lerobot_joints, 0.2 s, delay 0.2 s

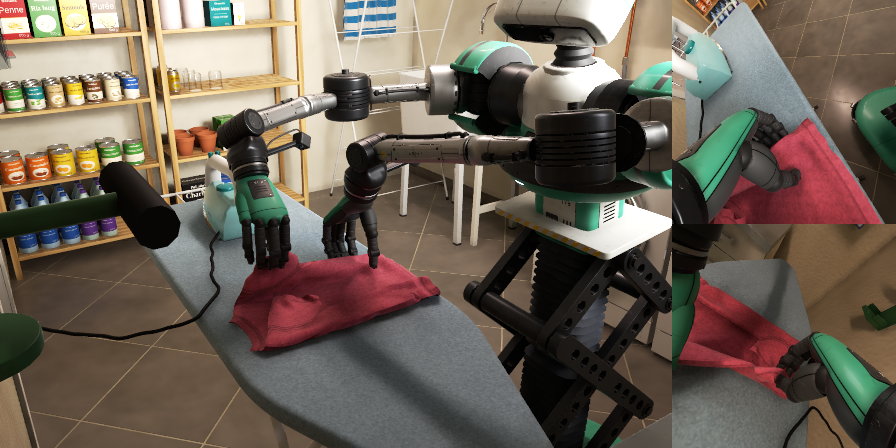R joints 96 30 -88 62 119 -68 -57, 608 -86 954, 0 0 -100, 12 99 0, 0, tips 17 42 122, 21 58 125, 4 56 125, -13 52 122, -28 54 110. L joints 104 12 -103 90 101 -58 -13, 431 -99 903, -2 27 -96, -5 96 27, 51, tips 15 -14 124, 21 -80 125, 4 -80 125, -12 -81 121, -28 -83 109. Torso joints 237. Base. Camera 963 750 1388, -45 -80 -38, -87 50 -2
{"right_j1.pos": 96.0, "right_j2.pos": 29.9, "right_j3.pos": -88.2, "right_j4.pos": 62.1, "right_j5.pos": 118.6, "right_j6.pos": -67.9, "right_j7.pos": -57.2, "right_grip.pos": 0, "right_thumb_x.pos": 16.6, "right_thumb_y.pos": 42.4, "right_thumb_z.pos": 122.2, "right_index_x.pos": 21.1, "right_index_y.pos": 57.8, "right_index_z.pos": 125.1, "right_middle_x.pos": 4.4, "right_middle_y.pos": 55.9, "right_middle_z.pos": 124.6, "right_ring_x.pos": -12.7, "right_ring_y.pos": 52.4, "right_ring_z.pos": 121.9, "right_little_x.pos": -27.6, "right_little_y.pos": 53.8, "right_little_z.pos": 109.6, "left_j1.pos": 103.7, "left_j2.pos": 12.4, "left_j3.pos": -102.7, "left_j4.pos": 89.8, "left_j5.pos": 101.1, "left_j6.pos": -58.0, "left_j7.pos": -12.5, "left_grip.pos": 54, "left_thumb_x.pos": 15.2, "left_thumb_y.pos": -13.7, "left_thumb_z.pos": 124.4, "left_index_x.pos": 20.7, "left_index_y.pos": -80.2, "left_index_z.pos": 125.1, "left_middle_x.pos": 4.2, "left_middle_y.pos": -79.9, "left_middle_z.pos": 125.4, "left_ring_x.pos": -12.2, "left_ring_y.pos": -80.9, "left_ring_z.pos": 121.3, "left_little_x.pos": -27.7, "left_little_y.pos": -82.8, "left_little_z.pos": 109.4, "t1.pos": 237.2, "forward.pos": 0.0, "left.pos": 0.0, "turn_left.pos": 0.0}

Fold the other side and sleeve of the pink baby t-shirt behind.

{"right_j1.pos": 96.0, "right_j2.pos": 29.9, "right_j3.pos": -88.2, "right_j4.pos": 62.1, "right_j5.pos": 118.6, "right_j6.pos": -67.9, "right_j7.pos": -57.2, "right_grip.pos": 0, "right_thumb_x.pos": 17.4, "right_thumb_y.pos": 54.6, "right_thumb_z.pos": 116.9, "right_index_x.pos": 20.0, "right_index_y.pos": 47.7, "right_index_z.pos": 121.0, "right_middle_x.pos": 4.6, "right_middle_y.pos": 52.0, "right_middle_z.pos": 122.6, "right_ring_x.pos": -12.7, "right_ring_y.pos": 52.8, "right_ring_z.pos": 122.0, "right_little_x.pos": -27.5, "right_little_y.pos": 53.7, "right_little_z.pos": 109.6, "left_j1.pos": 104.4, "left_j2.pos": 14.4, "left_j3.pos": -102.9, "left_j4.pos": 91.7, "left_j5.pos": 101.0, "left_j6.pos": -59.7, "left_j7.pos": -12.5, "left_grip.pos": 54, "left_thumb_x.pos": 15.4, "left_thumb_y.pos": -13.4, "left_thumb_z.pos": 124.4, "left_index_x.pos": 20.7, "left_index_y.pos": -80.2, "left_index_z.pos": 125.1, "left_middle_x.pos": 4.2, "left_middle_y.pos": -79.9, "left_middle_z.pos": 125.5, "left_ring_x.pos": -12.2, "left_ring_y.pos": -80.7, "left_ring_z.pos": 121.3, "left_little_x.pos": -27.7, "left_little_y.pos": -82.8, "left_little_z.pos": 109.4, "t1.pos": 237.2, "forward.pos": 0.1, "left.pos": 0.0, "turn_left.pos": 0.0}
